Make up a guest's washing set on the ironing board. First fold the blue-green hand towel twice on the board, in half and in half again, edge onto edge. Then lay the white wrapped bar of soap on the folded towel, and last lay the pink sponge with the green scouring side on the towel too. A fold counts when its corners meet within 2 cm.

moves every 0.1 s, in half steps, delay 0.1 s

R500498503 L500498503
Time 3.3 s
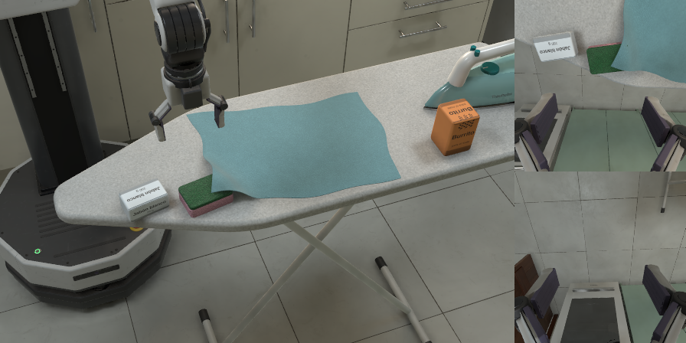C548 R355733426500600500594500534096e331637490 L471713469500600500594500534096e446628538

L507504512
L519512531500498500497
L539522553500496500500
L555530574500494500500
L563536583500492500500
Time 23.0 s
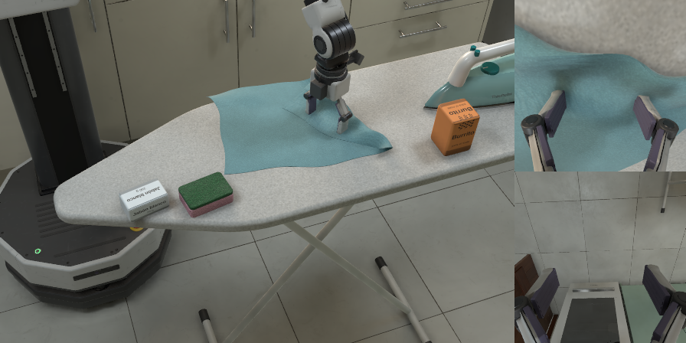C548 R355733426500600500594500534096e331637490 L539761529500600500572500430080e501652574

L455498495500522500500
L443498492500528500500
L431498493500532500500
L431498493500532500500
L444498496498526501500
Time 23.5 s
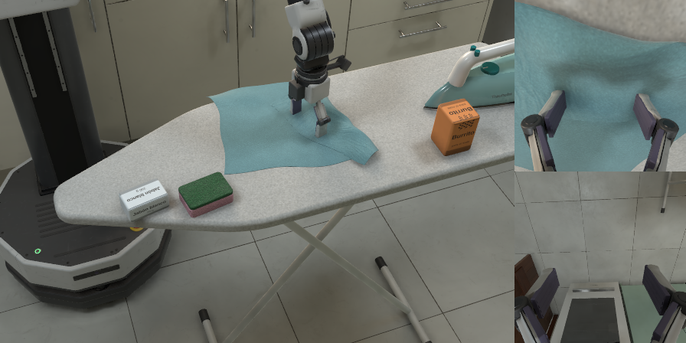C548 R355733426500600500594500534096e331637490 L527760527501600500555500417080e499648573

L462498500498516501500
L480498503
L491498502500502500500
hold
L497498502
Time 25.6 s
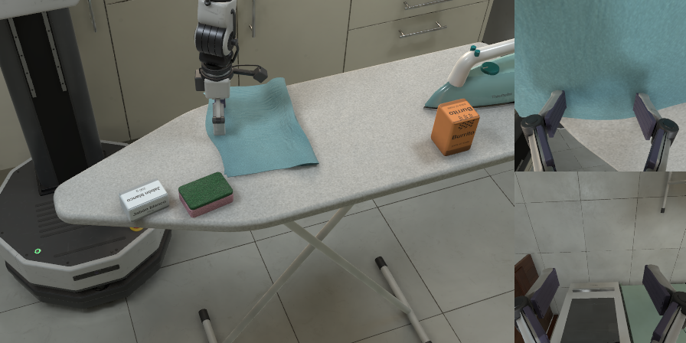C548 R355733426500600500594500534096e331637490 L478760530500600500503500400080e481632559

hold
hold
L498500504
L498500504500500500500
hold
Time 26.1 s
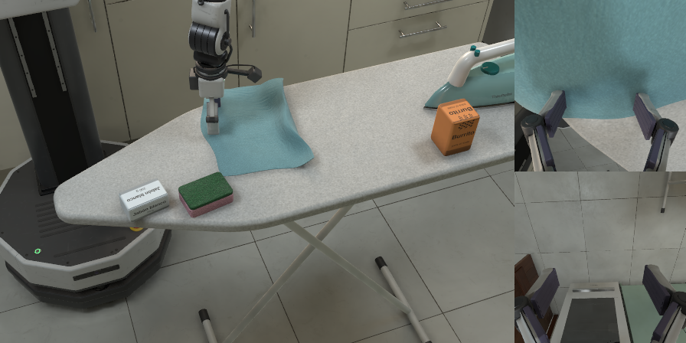C548 R355733426500600500594500534096e331637490 L476760530500600500501500400080e479632557

hold
L501500507
L506500511
L510500513
L509500511
L506500508
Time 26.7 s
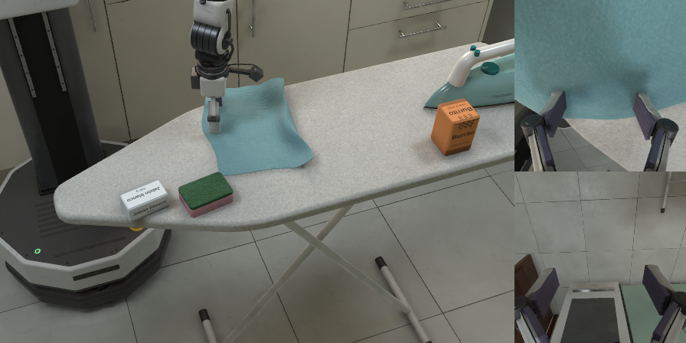C548 R355733426500600500594500534096e331637490 L477760531500600500501500400080e481632559

hold
hold
hold
hold
R500496503 L498498504
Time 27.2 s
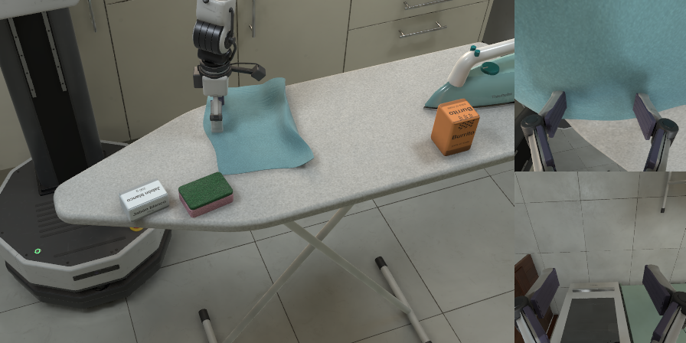C548 R355733426500600500594500534096e331637490 L478760532500600500501500400080e482632560

R500488503e502500496 L498490504e499494496
R498474501e502486496 L500476503e499480496
R497458502e502470496 L500460503e499464496
R497446502e500460497 L498446504e498454497
R497440502e500456497 L495438504e497446500
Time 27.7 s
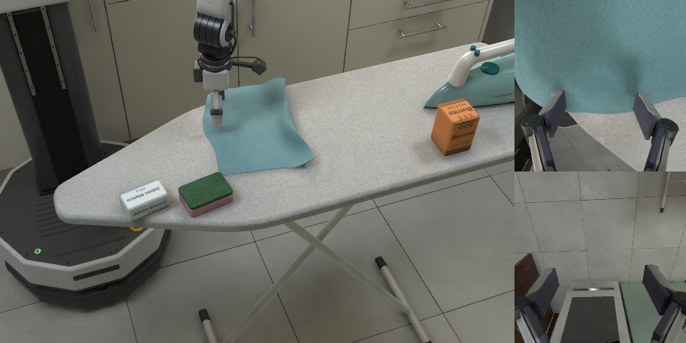C548 R355727426500600500594500534096e331633490 L479755532500600500501500400080e482628560

R497444502e500458497 L495444504e498450497
R497448502e502460496 L497448502e496454495
R497454502e502464496 L498454504e498458494
R498454501e502466496 L500454503e498458494
R497454502e502466496 L498456504e498460494
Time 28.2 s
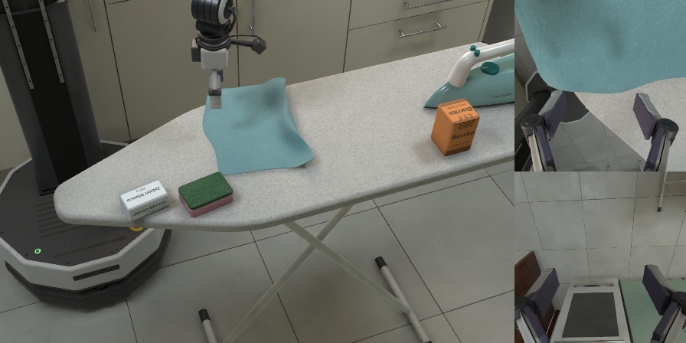C548 R355714426500600500594500534096e331620491 L478742532500600500501500400080e482615561

R497456502e502466496 L497456502e497460492
R497456502e502466496 L495456504e497460492
R497458502e503468495 L497458505e498462491
R498462501e502468493 L498462504e499464488
R500474503e504480492 L498474504e499476486
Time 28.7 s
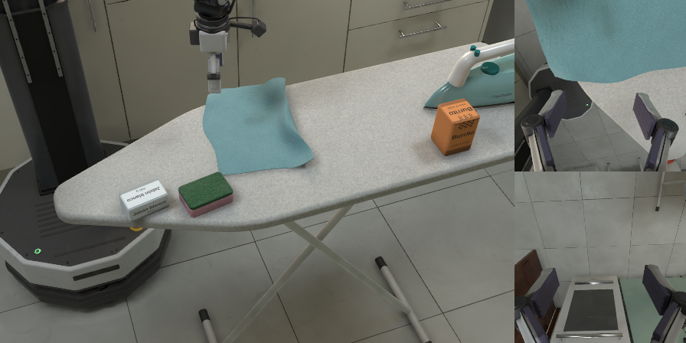C548 R355704426500600500594500534096e331610491 L478731532500600500501500400080e482605561

hold
hold
hold
hold
hold
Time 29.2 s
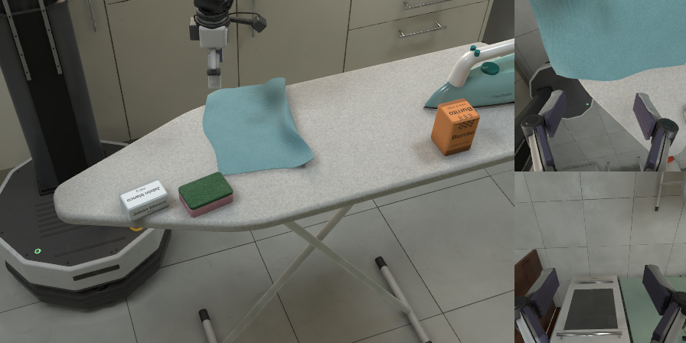C548 R355702426500600500594500534096e331606490 L478730532500600500501500400080e482601560

L500500510498498494500
R497498502 L504504515496494488503
L504510522492490483500
L507512525488488479500
L507514528486486473500
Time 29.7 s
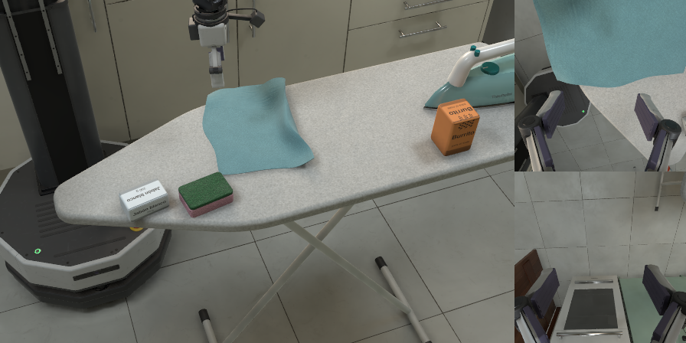C548 R355702426500600500594500534096e331606490 L480731534508600497505496400083e483602561

L509516528484484470503
L509516528483484468500
L511516527483484468500
L511516527483482468500
L512516529483482468504
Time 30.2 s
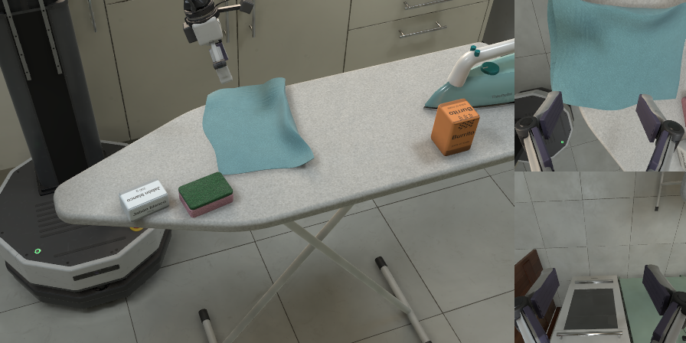C548 R355702426500600500594500534096e331606490 L483735541534593486515480403086e483607557

L512514529484482467500
L512514531485484468500
R497498502 L512516531484484467500
L511516530484482467503
L511518527484482467500
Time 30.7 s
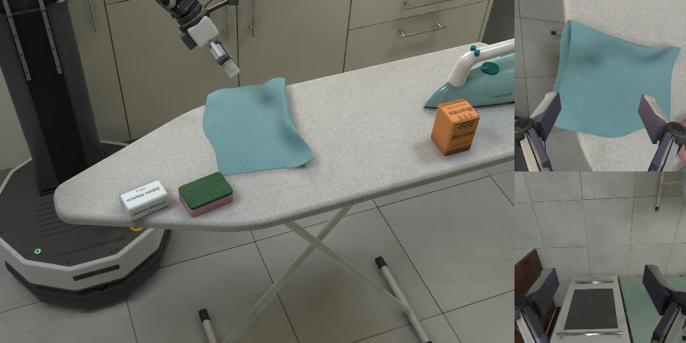C548 R355702426500600500594500534096e331606490 L486739548559578481521462410092e479622544

L510518525484482467500
L507524525486486473500
L504530525490490480500
L504542522493494488500
L502554519
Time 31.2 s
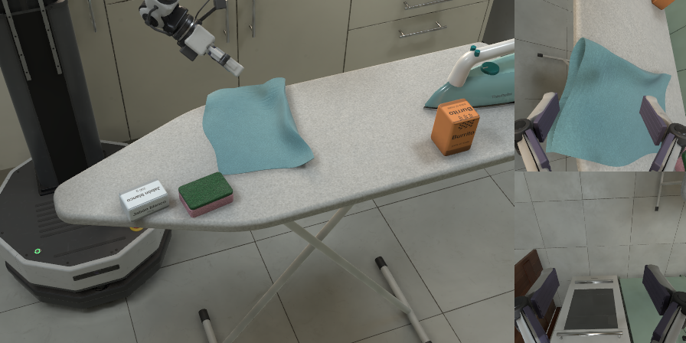C548 R355702426500600500594500534096e331606490 L488746554577561481522448418093e468643532

L501556514
L497552510
L498534507
hold
hold
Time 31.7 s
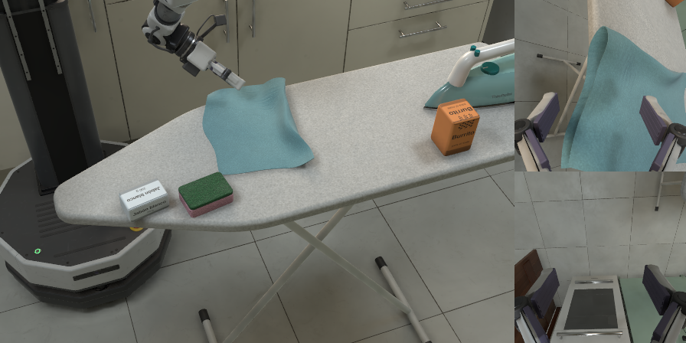C548 R355702426500600500594500534096e331606490 L488758556578560481521446418093e466658531

L498498501
hold
L498502501
L499516498
L501530494
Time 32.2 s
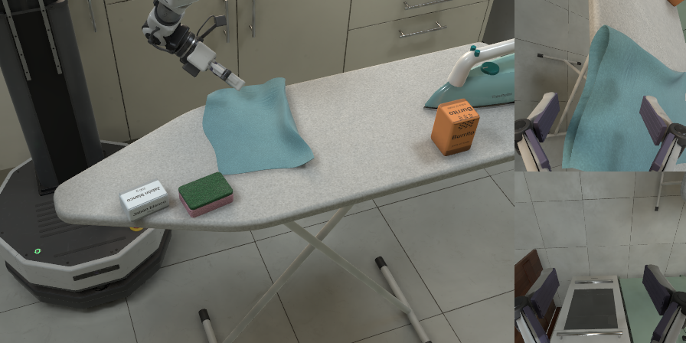C548 R355702426500600500594500534096e331606490 L488758556578560481521447418093e466658531

L501534489
L502530486
L503518478
L503506472
L505494473
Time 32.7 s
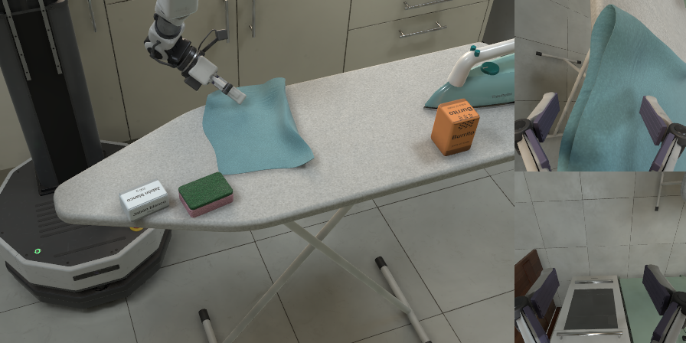C548 R355702426500600500594500534096e331606490 L489765552578560481521447418093e463663530

L504488479
L503478485
L501468489
L499460493
L499460496502500499487
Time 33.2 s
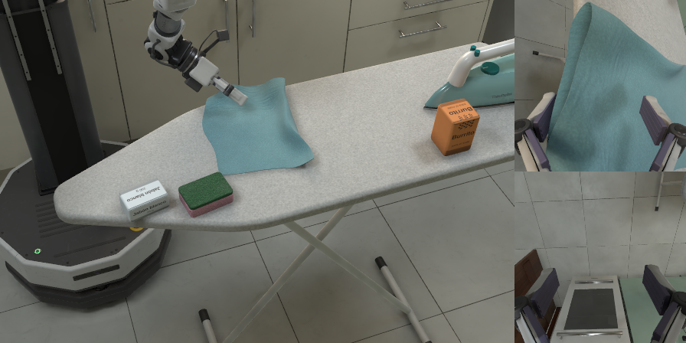C548 R355702426500600500594500534096e331606490 L490761547578560481521447418093e463658529

L496464501
L489470506500500500464
L486478511
L484486512500500500460
L487494515500500500473
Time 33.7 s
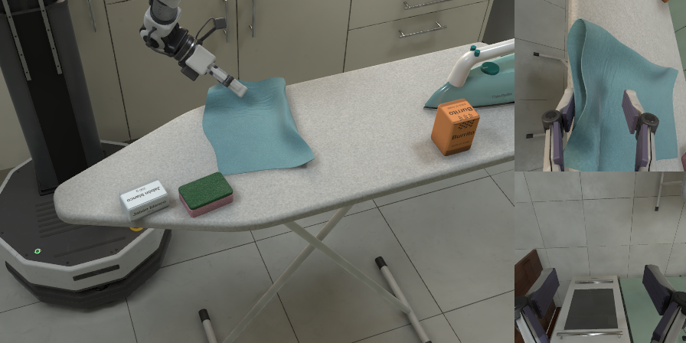C548 R355702426500600500594500534096e331606490 L488753548578560481521447418052e462650528

L488500517499500498460
L492508519499500498473
L494510518
hold
hold
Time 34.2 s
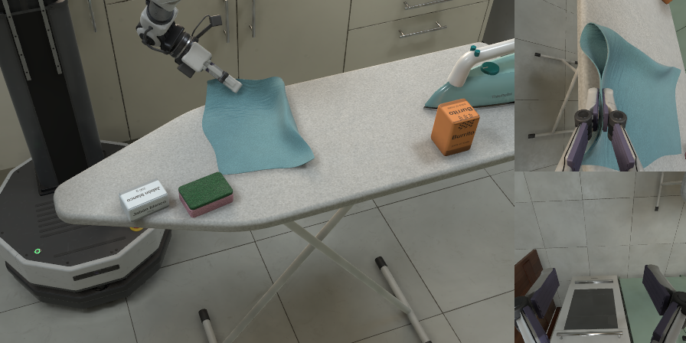C548 R355702426500600500594500534096e331606490 L486754551578560481521447418003e461653528

hold
L502490499508498501500
L503482495518498504500
L507470487528498506500
L509464483535498506500
L510460474541496506500
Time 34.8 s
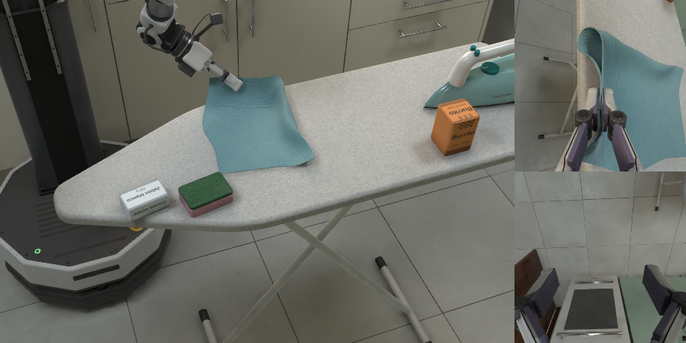C548 R355702426500600500594500534096e331606490 L487752550577562488522455413003e460647527

L513460467541494506500
L515462455539492508500
L518464445540492509500
L518472438539492510500
L516480436536492510500
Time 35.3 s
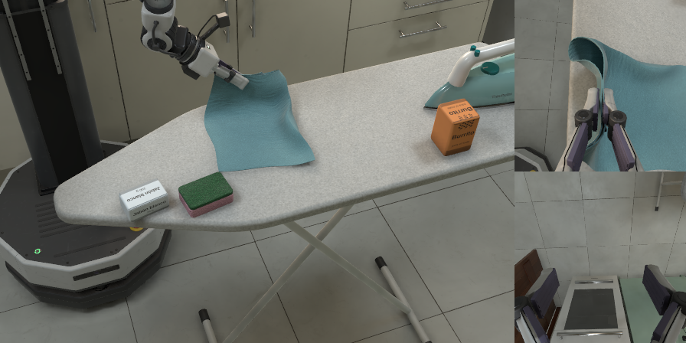C548 R355702426500600500594500534096e331606490 L491743540573567513529488405003e455628527

L514490433527496509500
L514498428521502507500
L513506426515504506500
L513512429513504507500
L509512437512504506500
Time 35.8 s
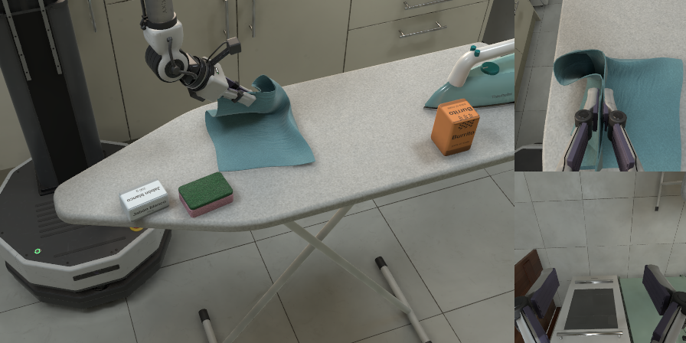C548 R355702426500600500594500534096e331606490 L495741523568567530531511406003e451628526

L507508451509504505500
L503504472
hold
hold
hold
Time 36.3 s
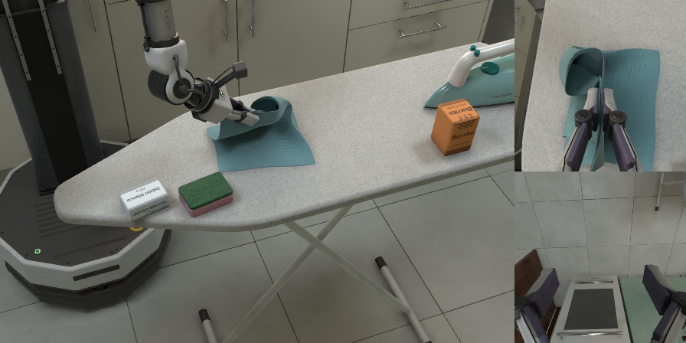C548 R355702426500600500594500534096e331606490 L497743512566567533529518406003e450634524

L500498503502500499500
hold
hold
hold
L500498503
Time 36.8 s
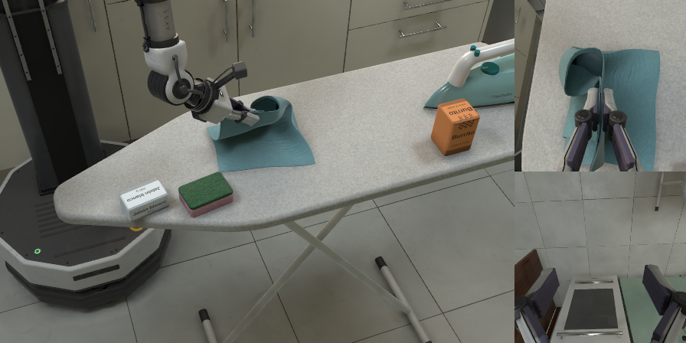C548 R355702426500600500594500534096e331606490 L497743512566567534529519406003e450634524

L504498499506502498500
L512500493512506496500
L520502484521510494500
L527502476525514490500
L529502475531514488500
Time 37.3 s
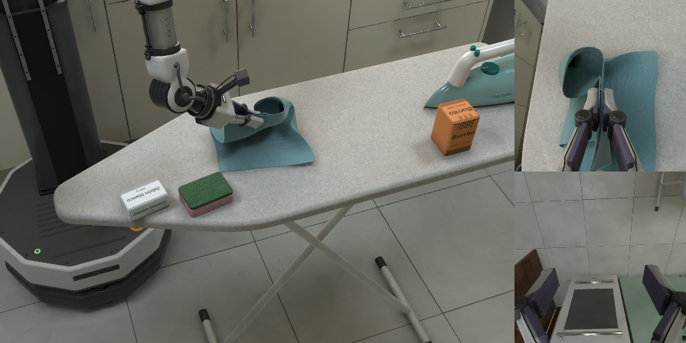C548 R355702426500600500594500534096e331606490 L500743509569562537525527407003e450638523

L530502474533516487500
L529502475531516488500
L526502477527514489500
L519500485521510491500
L511500491513508495500
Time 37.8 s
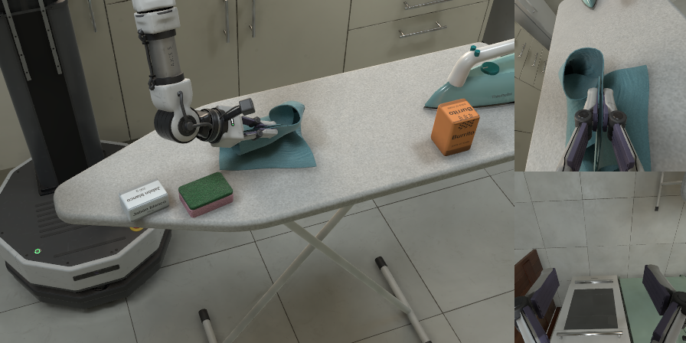C548 R355702426500600500594500534096e331605490 L507744503579545542519548414003e449654523

L505498496
hold
hold
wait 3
L501498504
L502500503
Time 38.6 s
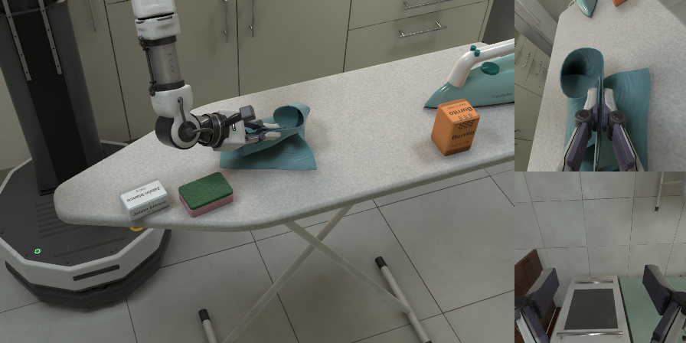C548 R355702426500600500594500534096e331606490 L508744502581542542517551416003e449657523

hold
hold
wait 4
L493504501499500506500
L488512497495498514500
L479522493493498523500
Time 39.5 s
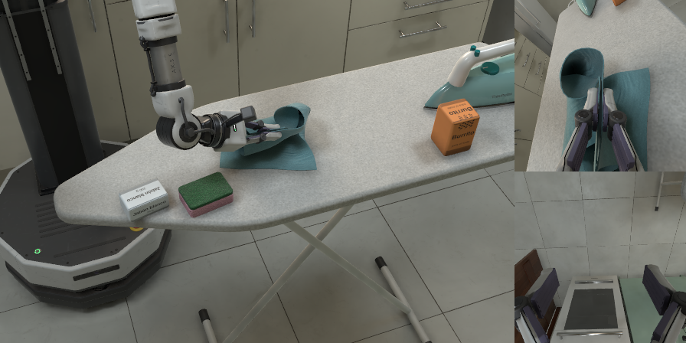C548 R355702426500600500594500534096e331606490 L508745502580543542517551416003e449658523

L474528490490498533500
L470530491490498536500
L471528489489496534500
L477522493491496527500
L483514495492498519500
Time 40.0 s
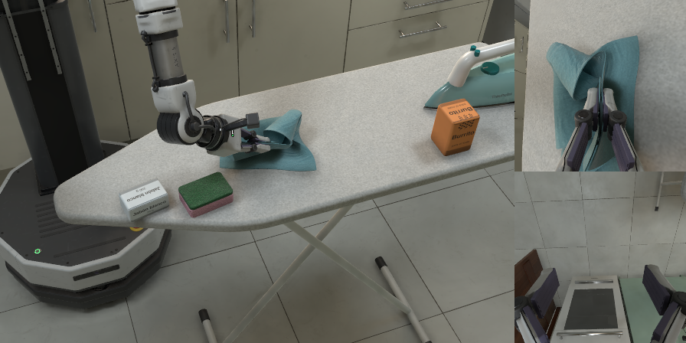C548 R355702426500600500594500534096e331606490 L502752499566563540507548413003e450655523

L492508499
hold
hold
hold
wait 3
L499498506507504502500
